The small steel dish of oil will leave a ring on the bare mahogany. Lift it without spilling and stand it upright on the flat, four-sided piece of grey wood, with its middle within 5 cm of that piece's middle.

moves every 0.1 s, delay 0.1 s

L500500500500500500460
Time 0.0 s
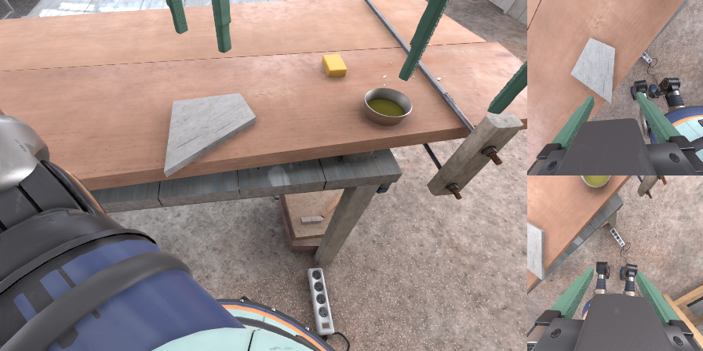C553 R551544312500600501579501439080e584516257 L478551351500600500579500439080e418505316

L499503501501500499460
L499507503503500497460
L497513505505499494463
L496519507507499491500
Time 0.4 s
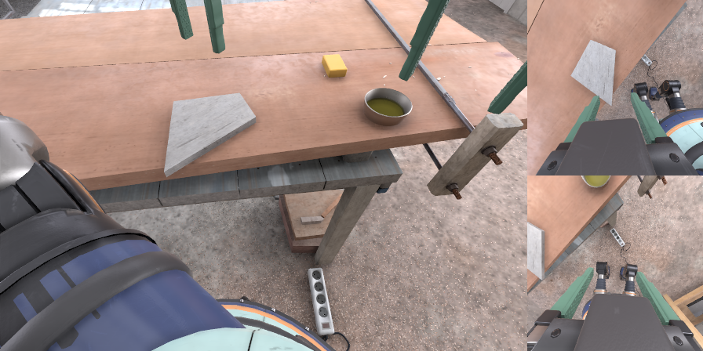C553 R551544312500600501579501439080e584516257 L478553352503600503579499439053e416506316

L496523508508499489500
L498524509509499488500
L500524510509499488500
L503524510509499488500
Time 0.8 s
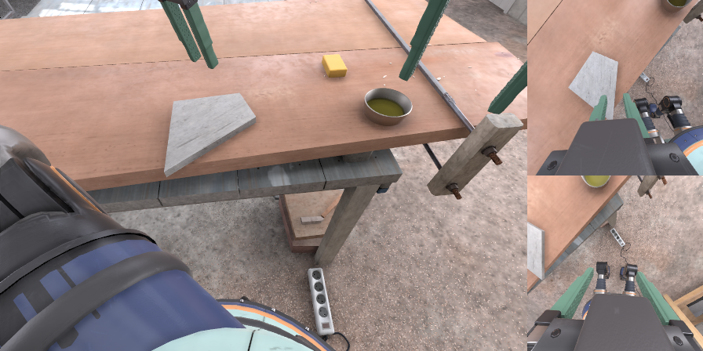C553 R551544312500600501579501439080e584516257 L477563356520597516580493440030e405524317

L508526511510499488500e502584511
L515526512510499488500e509578506
L523525513509498489500
L534522514508498490500
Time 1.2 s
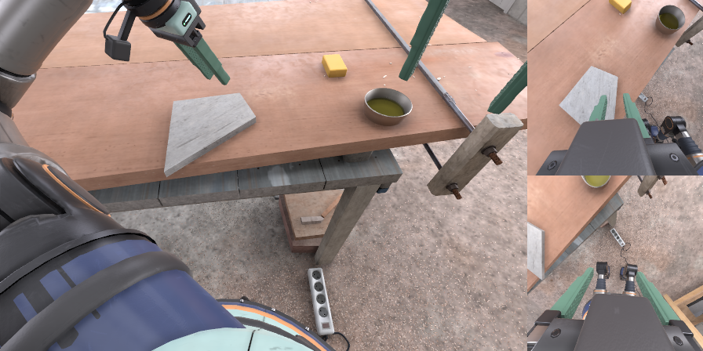C553 R551544312500600501579501439080e584516257 L482574361537588530579487440030e404558320

L535516512506499493500
L529508508504500496500e504486508
L522503506502500497500e511500511
L521503505e519515514
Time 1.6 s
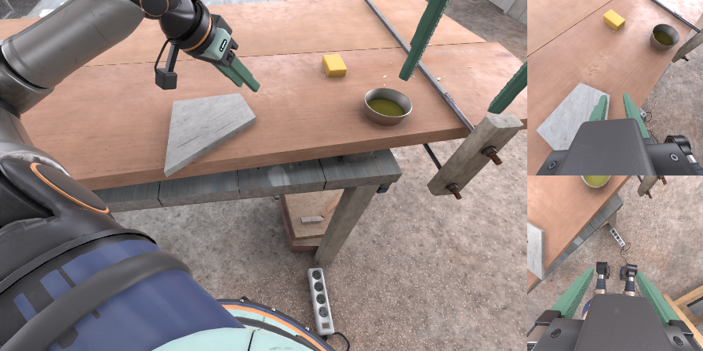C553 R551544312500600501579501439080e584516257 L496580365544582537578485439030e406559322

L522503505
L534502507500500499500
L546502509
L551502509
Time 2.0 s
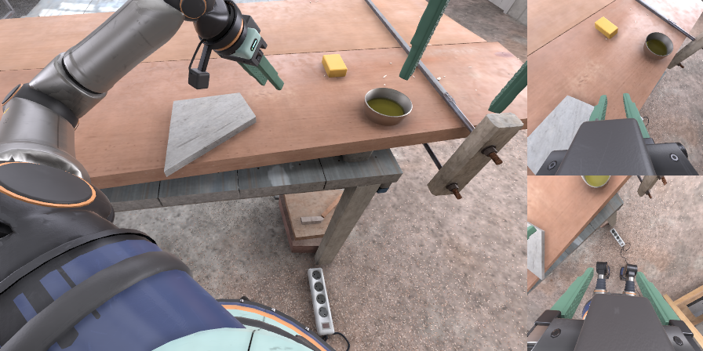C553 R551544312500600501579501439080e584516257 L509581368546581537578484439030e419567330

L551501508
L550501508
L550502509
L550503510
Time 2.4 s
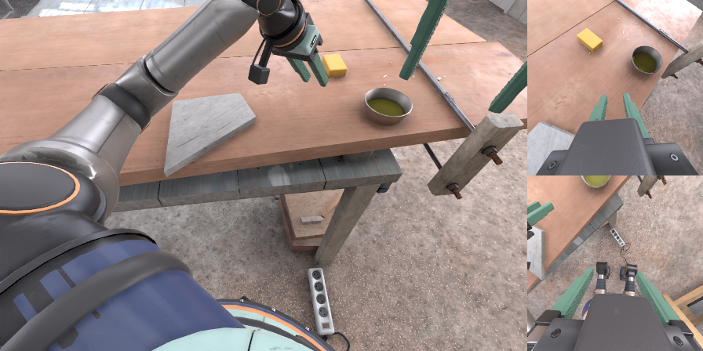C553 R551544312500600501579501439080e584516257 L531582372545581537578484439030e443573338

L549504510
L546507510
L540510511
L528511510
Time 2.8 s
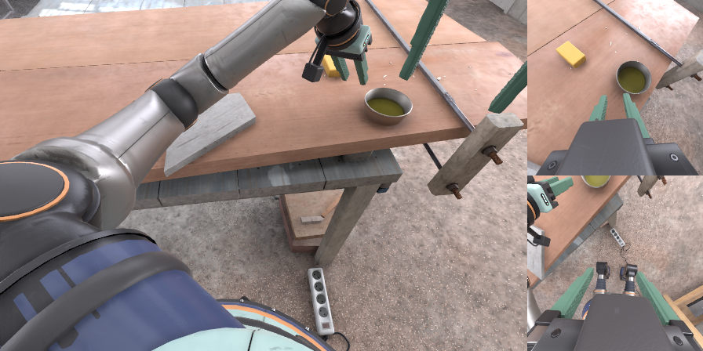C553 R551544312500600501579501439080e584516257 L553584376545581537578485439030e464572340

L514511508
L505507505
hold
hold
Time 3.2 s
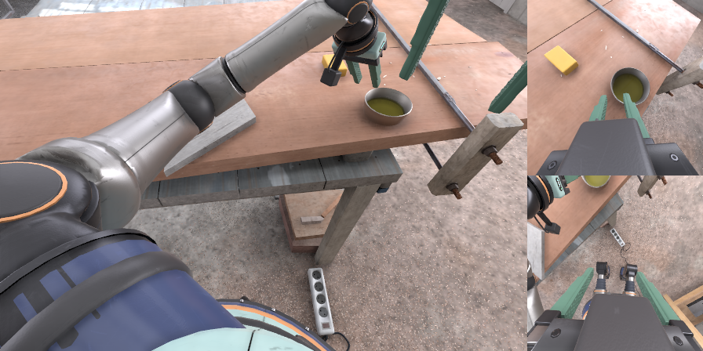C553 R551544312500600501579501439080e584516257 L559588379545581537578484439030e471572339

hold
L500501500
hold
L500501500
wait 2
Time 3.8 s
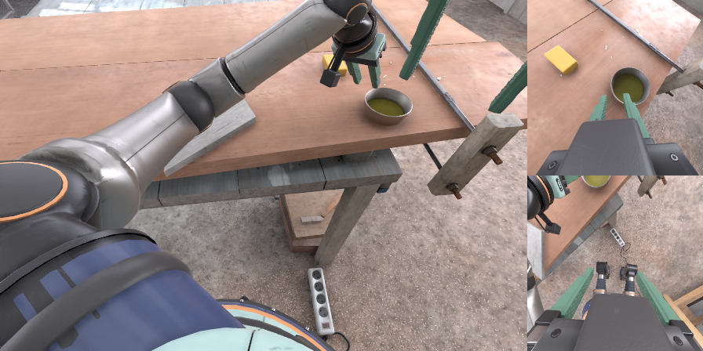C553 R551544312500600501579501439080e584516257 L559588379546581537578484439030e470573339

hold
L501504502500500500492
L503508505
L505514508
L507518510500499500500
L508520511
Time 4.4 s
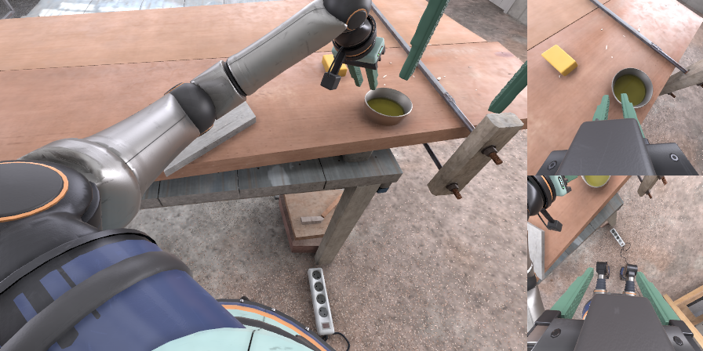C553 R551544312500600501579501439080e584516257 L560591381545581537578484439022e471574338

L509520510
L509518509
L508514507
L506511506
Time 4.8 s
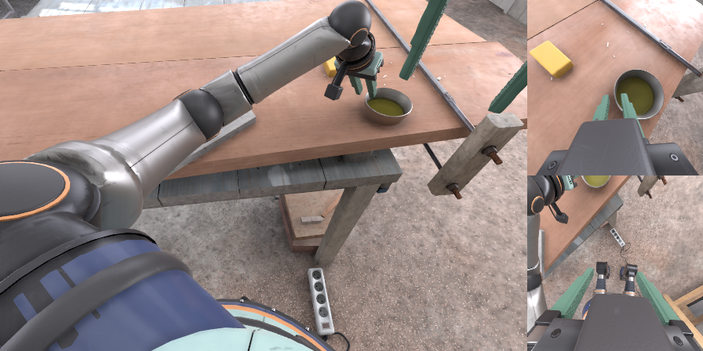C553 R551544312500600501579501439080e584516257 L564600385545581537578484440022e474576337

L505508505
L503504502
hold
hold
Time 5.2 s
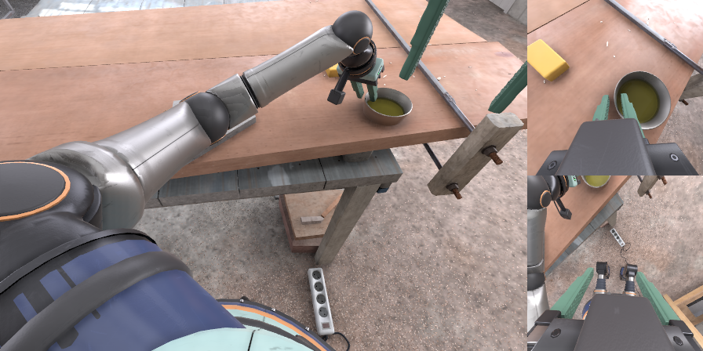C553 R551544312500600501579501439080e584516257 L566604387545581538578484440022e476576336

L500500500500500500478
hold
hold
hold
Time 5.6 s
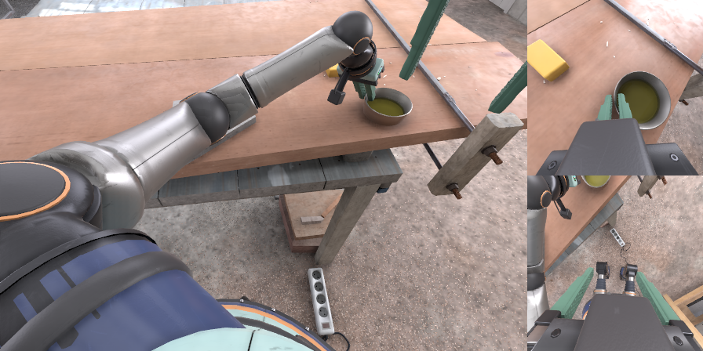C553 R551544312500600501579501439080e584516257 L566604387545581538578484440007e476576336

hold
hold
L500498500
L500494500
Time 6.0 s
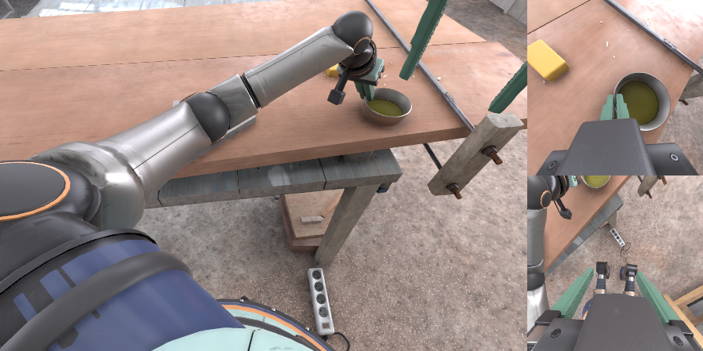C553 R551544312500600501579501439080e584516257 L566604387545581538578484440005e476576336

L500487500
L501481500
L500478500
L500478500
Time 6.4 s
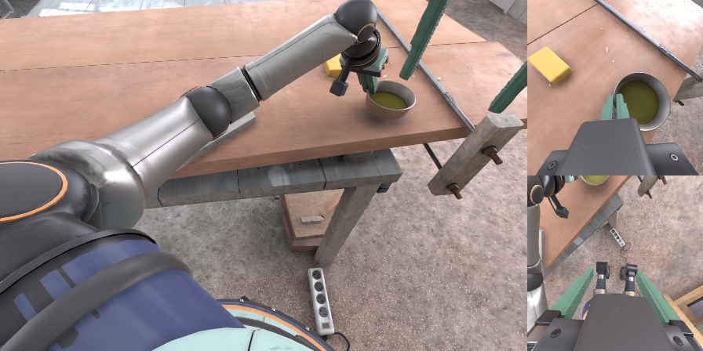C553 R551544312500600501579501439080e584516257 L566598387545581538578484440005e477574337

L500480500
L500486500
L500492500
hold
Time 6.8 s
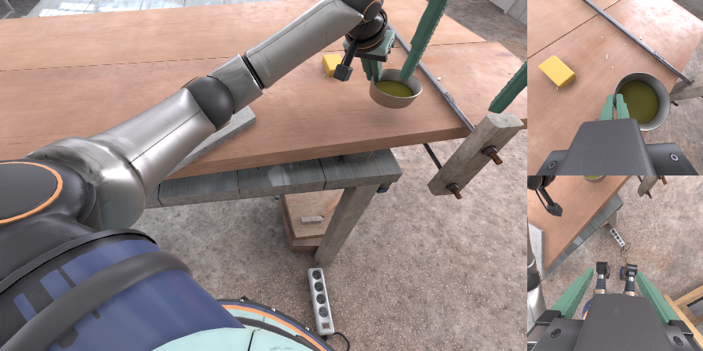C553 R551544312500600501579501439080e584516257 L566590387545581538578484440005e478570338

hold
hold
hold
hold
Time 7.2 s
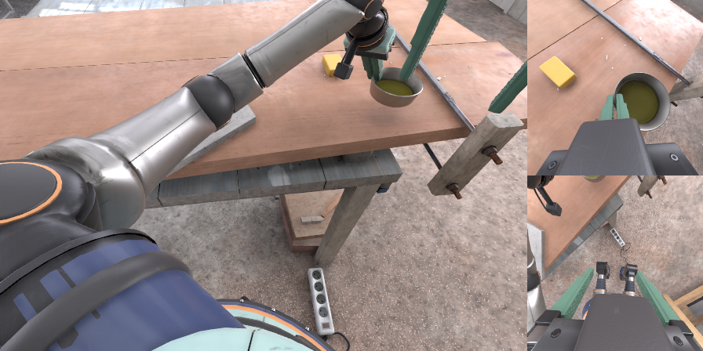C553 R551544312500600501579501439080e584516257 L566590387545581538578484440005e479570338

L500499500
hold
hold
hold
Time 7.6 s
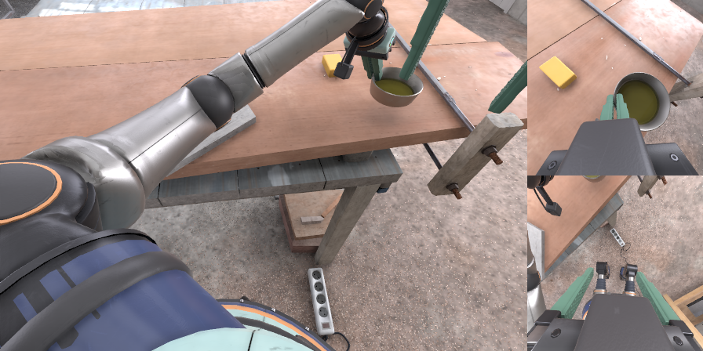C553 R551544312500600501579501439080e584516257 L566590387545581538578484440005e479570338

L495499499500501500500
L488499499500502500500
L479500499500504500500
L473500498500506500500
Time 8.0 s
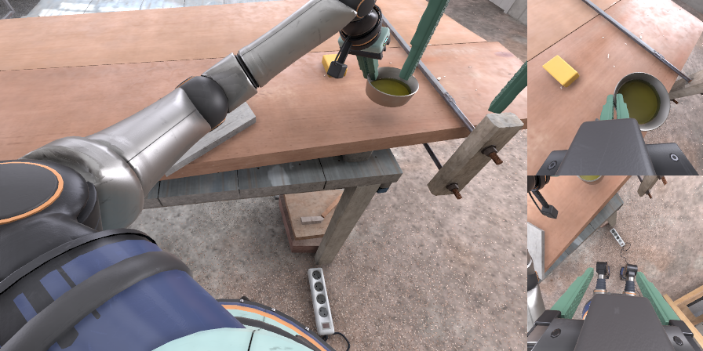C553 R551544312500600501579501439080e584516257 L562589387546581537577485438005e476570338

L465500498499507500500e462504504
L458500498499508500500
L454499498500509500500
L454499497500510500500
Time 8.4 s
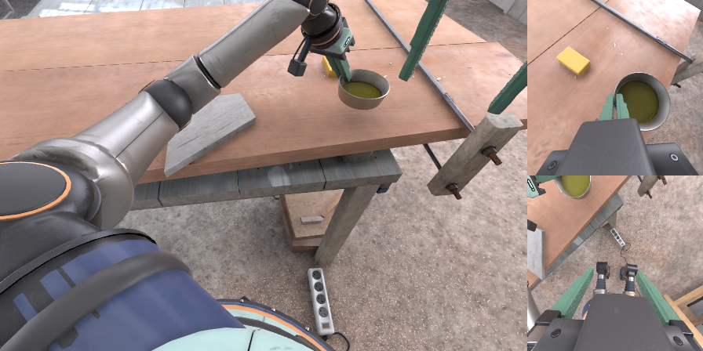C553 R551544312500600501579501439080e584516257 L546590386550581531569484430005e461573340

L455500497499510500500
L453500497499509500500
L454499497500509500500
L453499497500509500500
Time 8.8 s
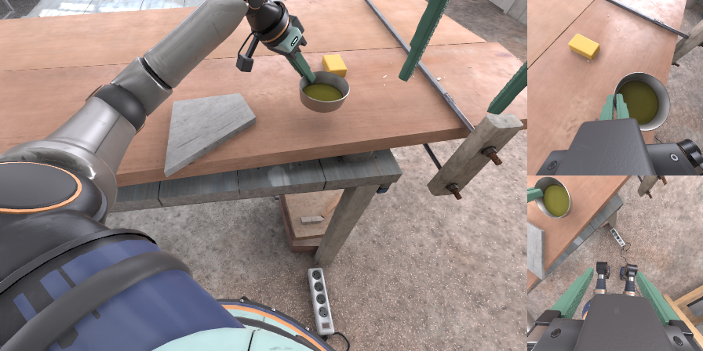C553 R551544312500600501579501439080e584516257 L525590385554581524559484421005e441574338

L453499497499509500500
L454499497499510500500
L454500498500510500500
L453500498500509500500
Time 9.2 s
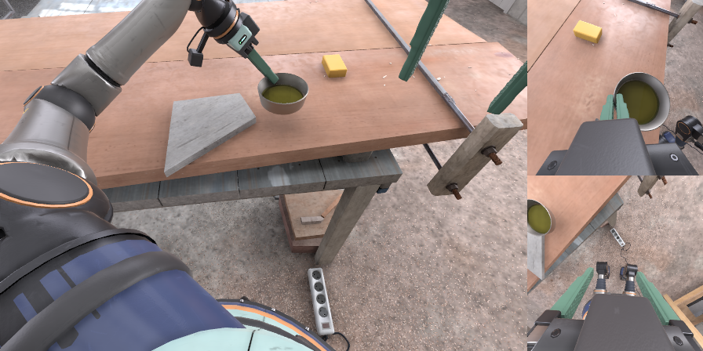C553 R551544312500600501579501439080e584516257 L505589383557581515546484413005e423570332

L453500497499509500500
L455499497499509500500
L465499498500507500500
L475500498500505501500e484473490
